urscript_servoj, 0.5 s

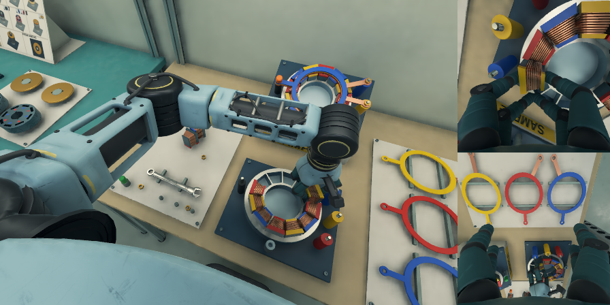R joints 134 74 -119 112 -75 98 36, 413 -340 1131, 0 0 -100, -100 0 0, 112, tips 19 -66 131, 19 66 131, -19 66 131, -19 -66 131. L joints 74 9 -86 97 70 -86 27, 400 -76 959, 8 -11 -99, -49 86 -14, 26, tips 19 20 130, 19 -23 131, -19 -5 130, -19 5 130. Torso joints 756. Base. Camera 119 25 1443, 51 21 -83, 38 -93 0
servoj([2.3309, 1.2920, -2.0767, 1.9511, -1.3045, 1.7125, 0.6304]) # right
rq_move(0) # right
set_thumb([0.019, -0.066, 0.131]) # right
set_index([0.019, 0.066, 0.131]) # right
set_middle([-0.019, 0.066, 0.131]) # right
set_ring([-0.019, -0.066, 0.131]) # right
servoj([1.2893, 0.1604, -1.5018, 1.6924, 1.2191, -1.5064, 0.4685]) # left
rq_move(195) # left
set_thumb([0.019, 0.020, 0.130]) # left
set_index([0.019, -0.023, 0.131]) # left
set_middle([-0.019, -0.005, 0.130]) # left
set_ring([-0.019, 0.005, 0.130]) # left
set_torso([0.756])
set_base([0.000, 0.000, 0.0000])

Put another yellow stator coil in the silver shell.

servoj([2.3306, 1.2936, -2.0771, 1.9520, -1.3055, 1.7121, 0.6299]) # right
servoj([1.2887, 0.1565, -1.5100, 1.6868, 1.2175, -1.4981, 0.4700]) # left
rq_move(229) # left
set_thumb([0.019, -0.004, 0.120]) # left
set_index([0.018, 0.016, 0.109]) # left
set_middle([-0.019, 0.028, 0.105]) # left
set_ring([-0.019, -0.027, 0.105]) # left
set_base([0.000, 0.000, -0.0001])
